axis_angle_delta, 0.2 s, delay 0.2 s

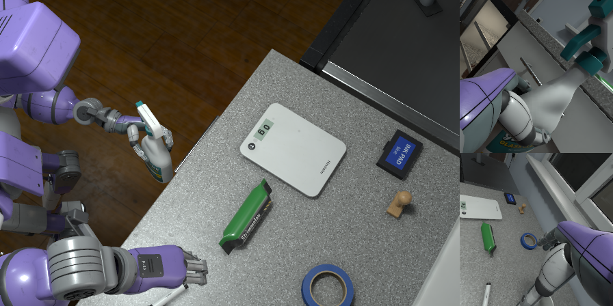R 386 -461 635, 0 0 -100, 100 0 0, 96, tips 15 -12 123, 21 106 124, 4 106 125, -13 107 122. L 407 -42 166, 35 -93 -14, -94 -35 -2, 49, tips 14 -13 124, 20 -77 125, 4 -77 126, -13 -77 122. Camera 412 -662 1591, 12 38 -92, 98 -20 5

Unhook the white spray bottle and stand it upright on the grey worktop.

right position: 0.0 0.0 0.0
left position: 1.3 1.6 7.4; rotation: 0.12 -0.04 -0.99 17.1; gripper: 3.4; thumb: 0.5 -3.4 -0.9; index: 0.0 2.0 -0.4; middle: 0.0 1.2 -0.3; ring: 0.0 0.4 -0.1
